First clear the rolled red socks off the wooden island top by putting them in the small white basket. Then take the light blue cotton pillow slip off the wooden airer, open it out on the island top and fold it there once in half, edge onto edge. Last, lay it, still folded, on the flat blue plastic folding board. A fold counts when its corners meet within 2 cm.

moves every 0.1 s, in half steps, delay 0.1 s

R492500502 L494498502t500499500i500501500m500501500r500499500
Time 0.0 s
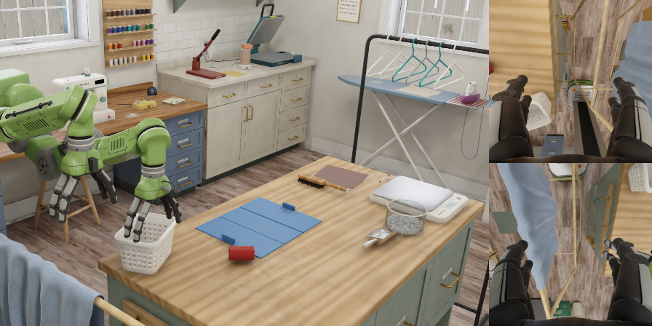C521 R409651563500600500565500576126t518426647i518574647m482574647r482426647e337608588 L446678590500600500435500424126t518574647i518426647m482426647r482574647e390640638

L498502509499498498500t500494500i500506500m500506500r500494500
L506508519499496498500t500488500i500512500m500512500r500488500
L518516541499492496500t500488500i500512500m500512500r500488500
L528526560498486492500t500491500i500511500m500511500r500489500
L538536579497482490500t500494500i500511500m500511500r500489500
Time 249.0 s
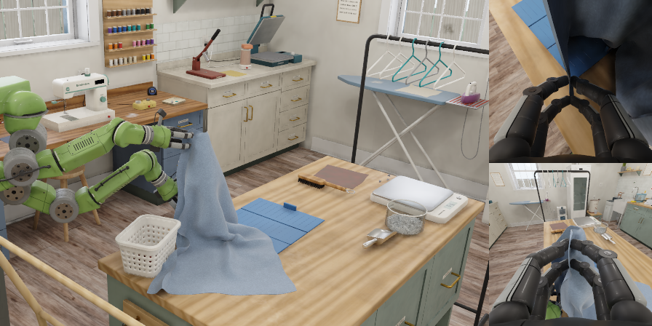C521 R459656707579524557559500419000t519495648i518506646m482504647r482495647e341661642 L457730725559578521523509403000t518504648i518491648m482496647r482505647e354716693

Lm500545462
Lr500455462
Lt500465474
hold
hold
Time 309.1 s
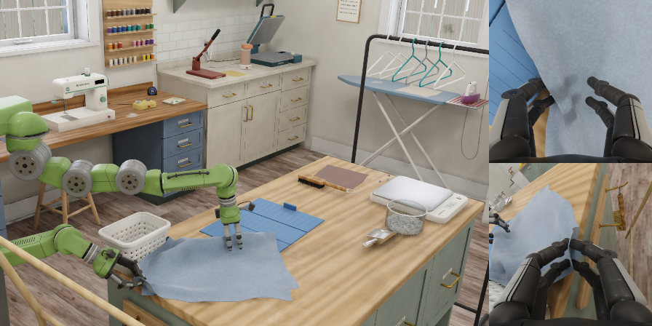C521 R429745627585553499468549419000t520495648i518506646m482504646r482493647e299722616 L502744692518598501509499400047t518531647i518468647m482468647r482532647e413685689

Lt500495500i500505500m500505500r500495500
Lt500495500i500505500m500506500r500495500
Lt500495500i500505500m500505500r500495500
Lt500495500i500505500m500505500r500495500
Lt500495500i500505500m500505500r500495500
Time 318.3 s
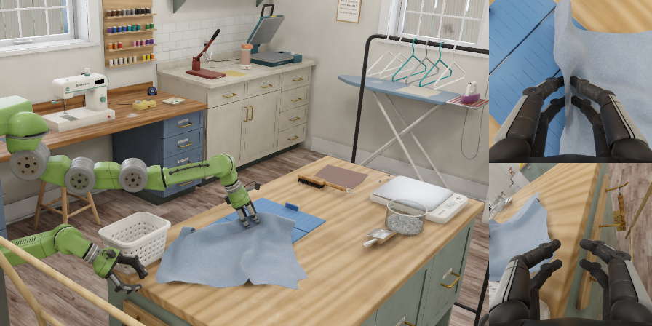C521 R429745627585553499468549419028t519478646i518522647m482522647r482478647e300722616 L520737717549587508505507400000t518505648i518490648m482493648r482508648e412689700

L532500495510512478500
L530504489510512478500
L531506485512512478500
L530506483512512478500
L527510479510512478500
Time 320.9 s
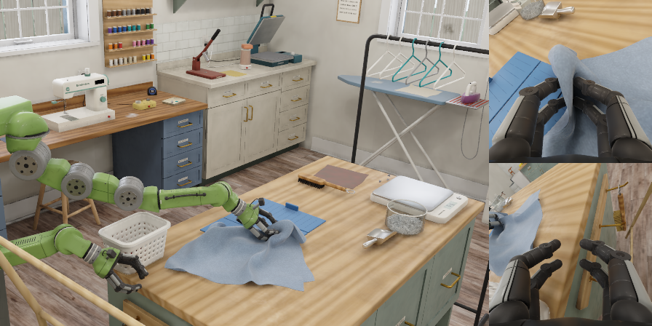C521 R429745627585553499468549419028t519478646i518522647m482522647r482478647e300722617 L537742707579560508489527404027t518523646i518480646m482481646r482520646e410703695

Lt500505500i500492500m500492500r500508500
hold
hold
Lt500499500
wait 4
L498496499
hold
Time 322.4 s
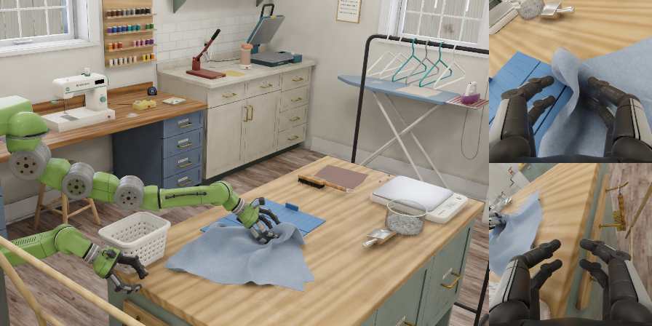C521 R429745627585553499468549419028t519478646i518522647m482522647r482478647e300722617 L536740707578563508489526404050t518533646i518467646m482467647r482533646e410701695

L473446500492494523500
L466438498489492526500
L460432499490492528500
L449430498488490531500
L443422498486486531500e511424503
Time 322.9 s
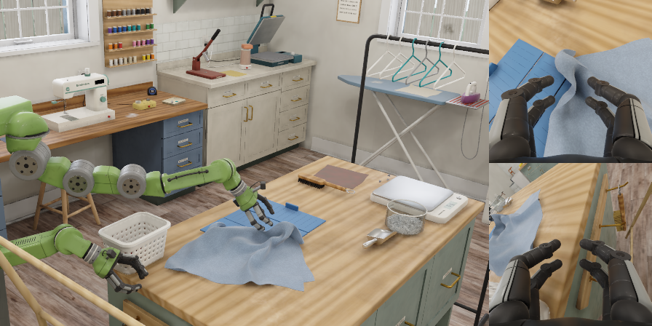C521 R429745627585553499468549419028t519478646i518522647m482522647r482478647e300722617 L528726707561579507491516402050t518533646i518467646m482467647r482533646e413688695

L439422499486486531500e511424503
L436430502489486533500
L435444505489486533500
L435458507490486530500
L445476506493490525500
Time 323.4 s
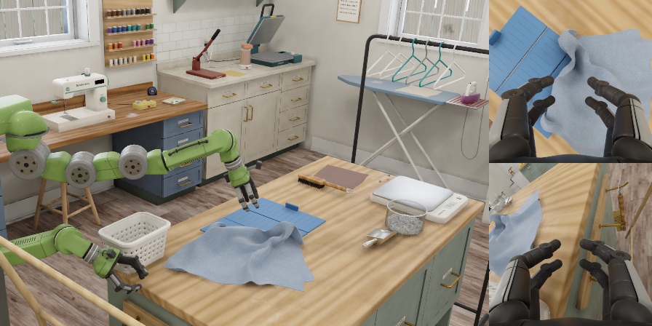C521 R429745627585553499468549419028t519478646i518522647m482522647r482478647e300722617 L513711708538592505501505400050t518533646i518467646m482467647r482533646e414671696

L459486504496494516500
L476494503498496509500
hold
hold
hold
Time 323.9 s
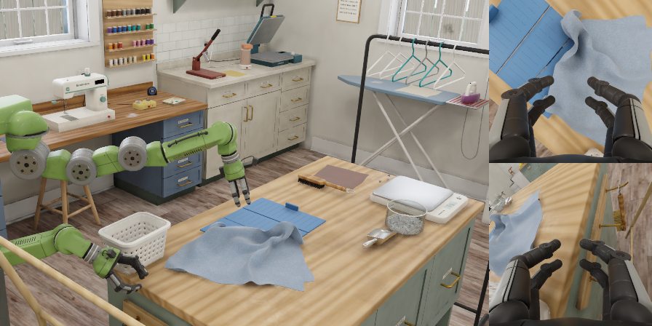C521 R429745627585553499468549419028t519478646i518522647m482522647r482478647e300722616 L508710709531595504504503400050t518533646i518467646m482467647r482533646e413667697

hold
L485504506499506504500t500505500i500495500m500495500r500505500
L476514517500510508500
L463526536502518514500
L451536548504524520500
Re504498501 L443540554504528522500e498528530
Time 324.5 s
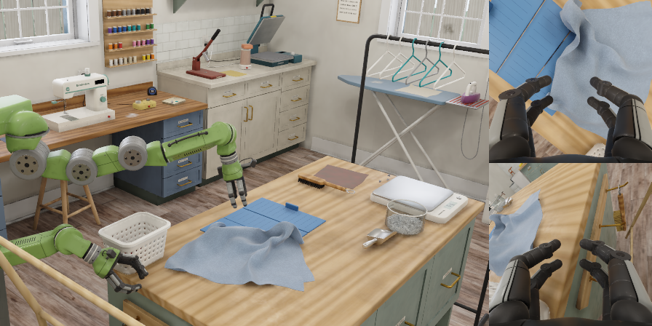C521 R429745627585553499468549419028t519478646i518522647m482522647r482478647e300722617 L503714714524597502494504400059t518538646i518462646m482462647r482538646e413668701

Re504496501 L439546554504528522500e498540530
L441552553504530520500
L444550550503530518500
L452542537502524514500
L466528525500516508500
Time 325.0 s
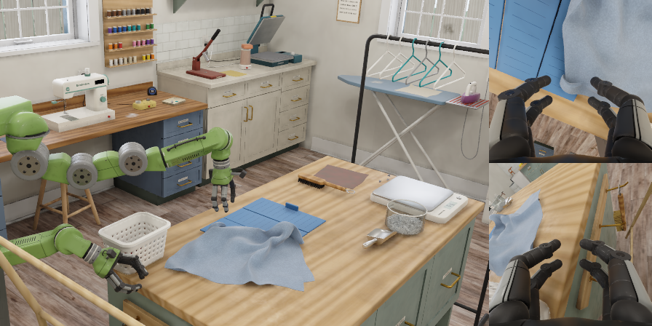C521 R429745627585553499468549419028t519478646i518522647m482522647r482478647e300721616 L490726727508600502468504405060t518538646i518462646m482462647r482538646e410678708

L481514512499508504500
hold
hold
hold
L490508503500504500500
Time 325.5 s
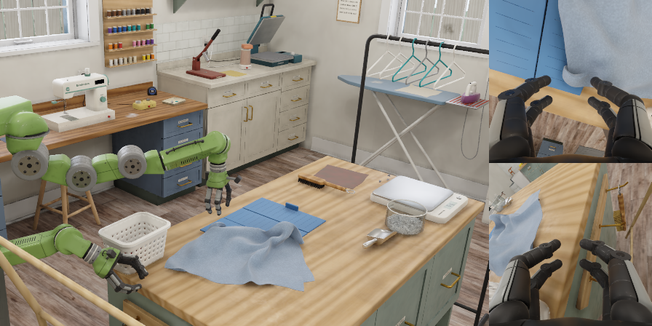C521 R429745627585553499468549419028t519478646i518522647m482522647r482478647e300721616 L487729730505600501463503407060t518538646i518462646m482462647r482538646e410679709

L486518508500508500500
L481532514502512499500
L480536516502512499500
L481540512500510500500
L486534508500508500500
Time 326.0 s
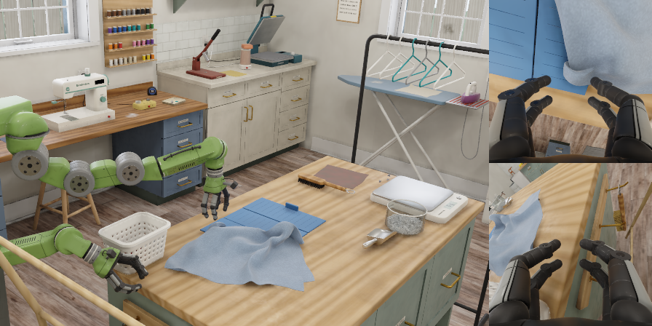C521 R429745627585553499468549419028t519478646i518522647m482522647r482478647e300721616 L484738733505600501455503411060t518538646i518462646m482462647r482538646e407688710

L491532505
L494530502
L496528499
L496526499
L498522499
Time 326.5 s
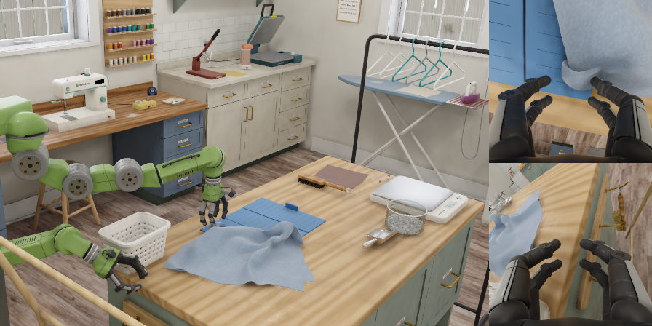C521 R429745627585553499468549419028t519478646i518522647m482522647r482478647e300721616 L483746734505600501453503412060t518538646i518462646m482462647r482538646e406693710

L496516501
L498506501
L496500499
hold
hold
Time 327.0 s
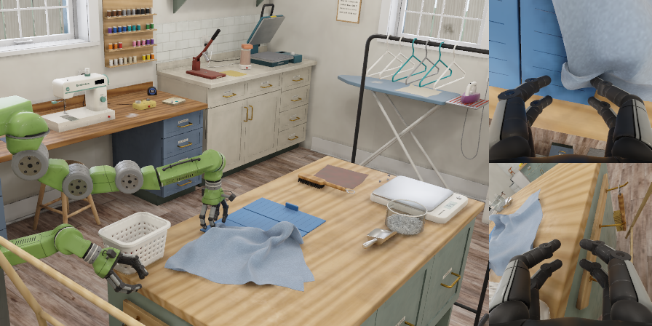C521 R429745627585553499468549419028t519478646i518522647m482522647r482478647e300721616 L483748734505600501453503412060t518538646i518462646m482462647r482538646e406694710

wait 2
Lt500495500i500505500m500505500r500495500
hold
Lt500495500i500505500m500505500
Lt500495500i500505500m500505500r500495500
Lt500495500i500505500m500505500r500495500
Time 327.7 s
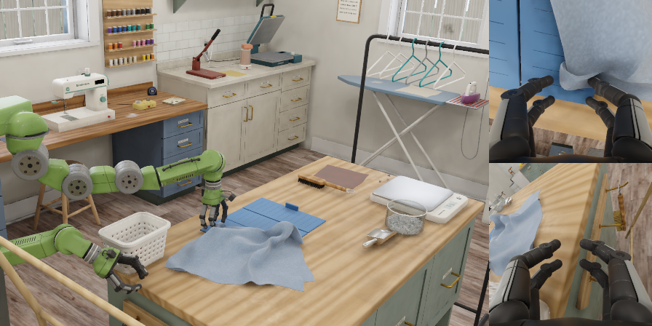C521 R429745627585553499468549419028t519478646i518522647m482522647r482478647e300721616 L483748734505600501453504412049t518533647i518467647m482467647r482533646e406694710

Lt500495500i500505500m500505500
Lt500495500i500505500m500505500r500495500
Lt500495500i500505500m500505500r500495500
Lt500495500i500505500m500505500
Lt500495500i500505500m500505500r500496500
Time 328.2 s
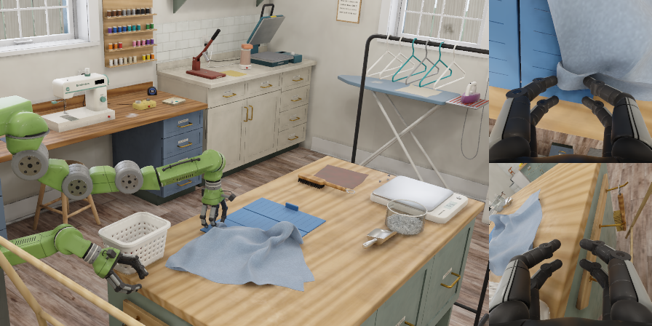C521 R429745627585553499468549419028t519478646i518522647m482522647r482478647e300721616 L483748734505600501453504412035t518525647i518474647m482474647r482526646e406694710

Lt500495500i500505500m500505500r500496500
Lt500495500i500505500m500505500r500496500
Lt500495500i500505500m500505500r500496500
Lt500495500i500505500m500505500r500496500
Lt500495500i500505500m500505500r500496500
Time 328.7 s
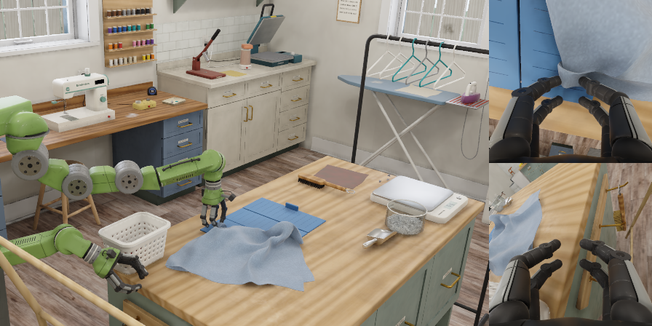C521 R429745627585553499468549419028t519478646i518522647m482522647r482478647e300721616 L483748734505600501453504412021t518518647i518481647m482481647r482521646e406694710

Lt500495500i500505500m500505500r500496500
Lt500495500i500505500m500505500r500496500
Lt500494500i500505500m500505500r500496500
Lt500494500i500506500m500505500r500496500
Lt500494500i500506500m500505500r500496501
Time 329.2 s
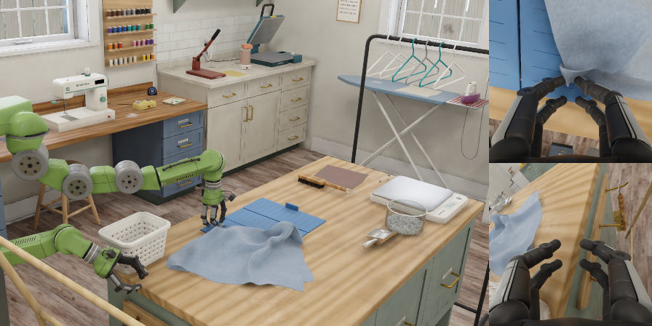C521 R429745627585553499468549419028t519478646i518522647m482522647r482478647e300721616 L483748734505600501453504412008t518511647i518486647m482488647r482515646e406694710

Lt500494499i500507499m500505500r500496500
Lt500493499i500508499m500505500r500495500
Lt500497499i500509499m500505500r500494500
Li500506498m500506500r500495500
Li500504498m500506500r500495500
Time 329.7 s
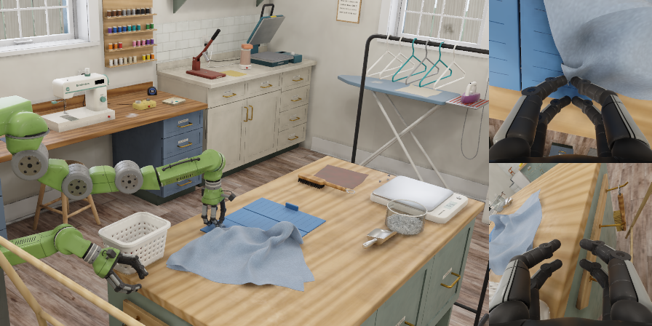C521 R429745627585553499468549419028t519478646i518522647m482522647r482478647e300721616 L483748734505600501453504412003t518508648i518489649m482495647r482509647e406694710

Lr500494500
Lr500493499
Lr500492498
Lt501491496i500514494m500514493r500487493
Lt501479488i500532482m500532479r500470481
Lt500469479i500545467m500545463r500457466
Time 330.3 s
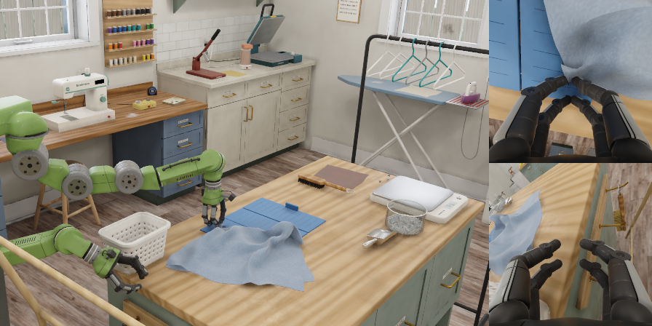C521 R429745627585553499468549419028t519478646i518522647m482522647r482478647e300721616 L483748734505600501453504412000t518506647i518490648m482496648r482507648e406694710

Lt500468478i500546463m500547459r500455462
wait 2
L496494507
L495490518500498500500
L492484529500494500500i500545464
L493482533499494498500
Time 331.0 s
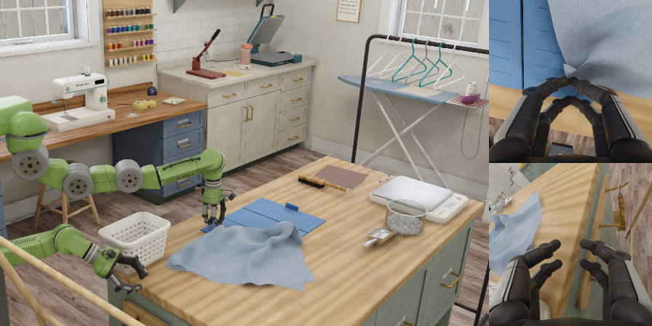C521 R429745627585553499468549419028t519478646i518522647m482522647r482478647e300721616 L483747736504600501454503411000t518505646i518492647m482497647r482506647e406692712

L496482537501494498500
L499486538503494495500
L502488537502496493500
L505490538504498493500
L507492538504498493500
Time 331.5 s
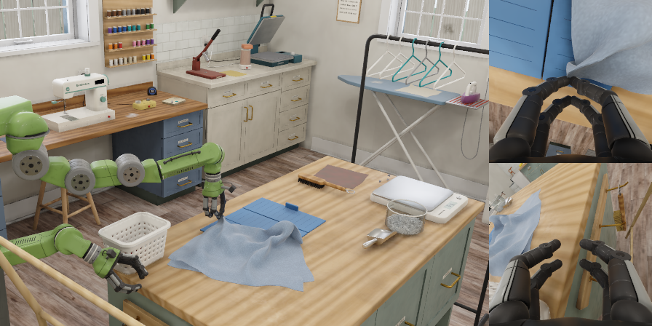C521 R429745627585553499468549419028t519478646i518522647m482522647r482478647e300721616 L484744746508600503458506409000t518505646i518492647m482497647r482506647e407689717

L508494535504498493500
L508494535503498491500
L509494537505498488500
L513494536506498486500
L515494535508498485500
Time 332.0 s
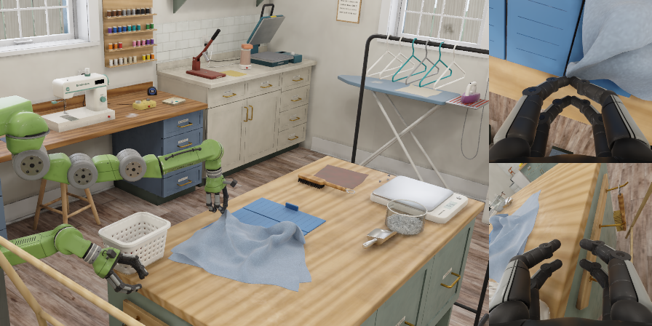C521 R429745627585553499468549419028t519478646i518522647m482522647r482478647e300721616 L487743756515599506460512409000t518505646i518492647m482497647r482506647e407687721

L516496533508500485500
L516498533508500485500
L512498528507500488500
L508498521505498490500
L501496512504498493500
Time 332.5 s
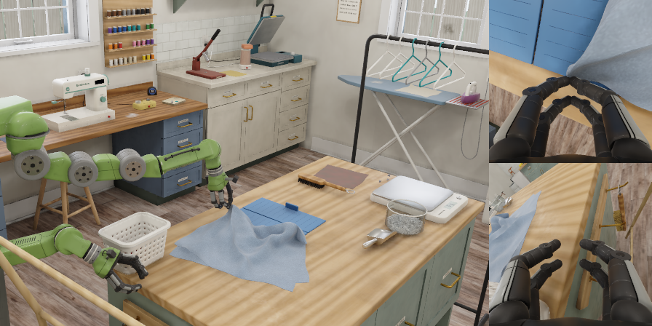C521 R429745627585553499468549419028t519478646i518522647m482522647r482478647e300721616 L492743764526596512462522410000t518505646i518492646m482497647r482506647e406688723

L497496503
L496496499
hold
hold
hold
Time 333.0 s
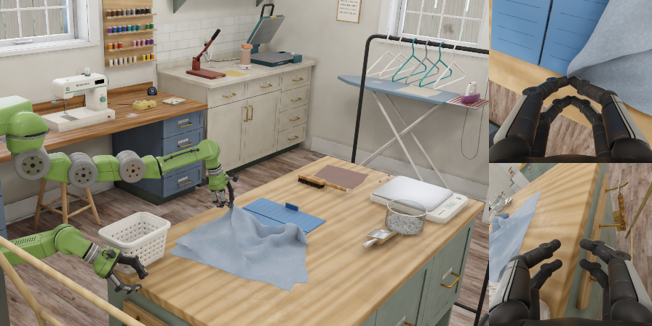C521 R429745627585553499468549419028t519478646i518522647m482522647r482478647e300721616 L493743765528595513464524410000t518505646i518492646m482497647r482506647e405689723

L492486494498500501500
L490474488497500503500
L488458481497500505500e508474498
L487450477496498507500e511466495
Re502498501 L486446475495498510500e512462497
Re502512501 L484450473495500510500e509458495
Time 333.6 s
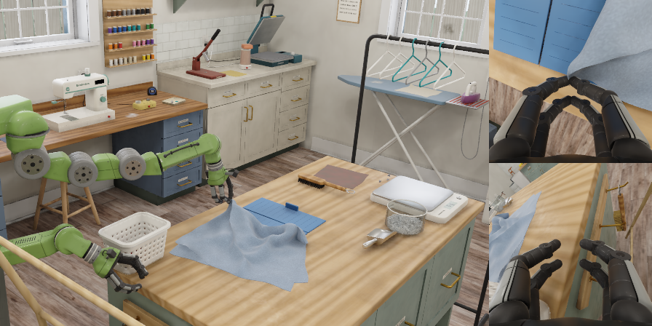C521 R429745627585553499468549419028t519478646i518522647m482522647r482478647e300721616 L491735761524596511463520409000t518505646i518492646m482497647r482506647e407684722

L483450470495500510500e506456492
L480454468495500510500e508462493
L480454466495500510500
L479458464495500512500
L483462470495500510500
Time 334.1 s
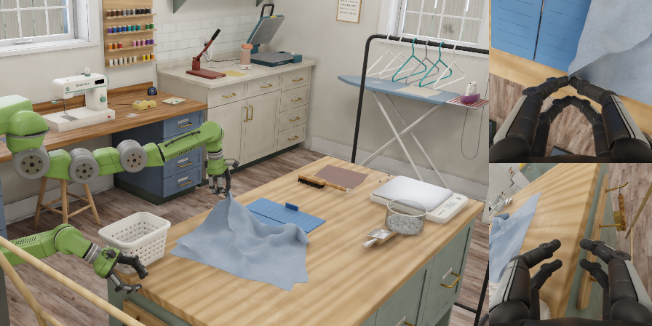C521 R429745627585553499468549419028t519478646i518522647m482522647r482478647e300722616 L488723754516599507462513408000t518505646i518492646m482497647r482506647e408676719

L485470477496500507500
L488482489
hold
L494498500498500501500
hold
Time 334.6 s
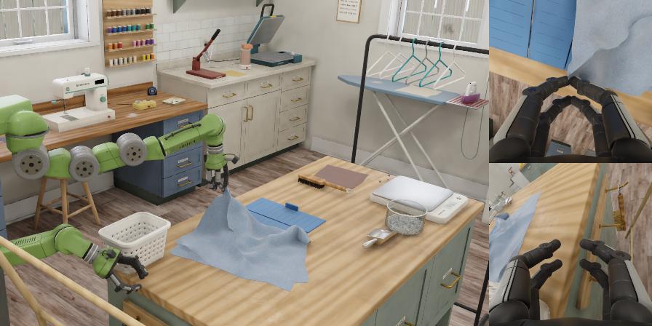C521 R429745627585553499468549419028t519478646i518522647m482522647r482478647e300722616 L486719750511599505461509408000t518505646i518492646m482497647r482506647e408671718

hold
hold
hold
L493498498
L493500496
